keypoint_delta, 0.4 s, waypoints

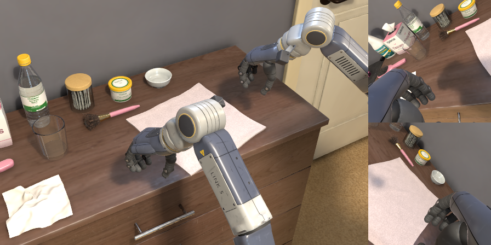R 184 677 964, -4 100 4, -81 -6 58, 36, tips 15 23 124, 21 72 125, 4 75 125, -12 72 122, -27 74 109. L -61 709 706, -4 100 3, 81 5 -59, 37, tips 15 -20 125, 21 -71 126, 4 -73 125, -12 -73 122, -28 -74 109. Camera 829, 0 64 77, 100 0 0

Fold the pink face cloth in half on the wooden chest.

R529551510484499507512499502t500510499i500494500m500495500r500499500l500499500 L544533551487499504510498505t500494499i500504499m500504500r500502500l500501500
